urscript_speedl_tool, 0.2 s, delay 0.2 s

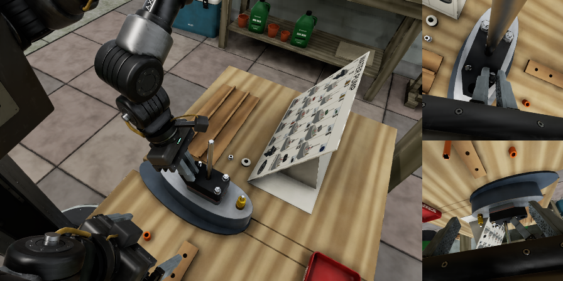R -85 476 157, 35 81 47, -80 0 60, 110. L -19 522 327, 42 90 -15, -33 0 -94, 12. Base. Camera 1468, 4 77 63, 100 -5 0

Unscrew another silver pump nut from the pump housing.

speedl(in_tool([0.000, 0.000, 0.000, 0.00, 0.00, 0.00]), a=5) # right
rq_move(0) # right
speedl(in_tool([-0.003, 0.001, -0.002, 0.33, 0.00, -0.67]), a=5) # left
rq_move(255) # left
set_base([0.000, 0.000, 0.00])
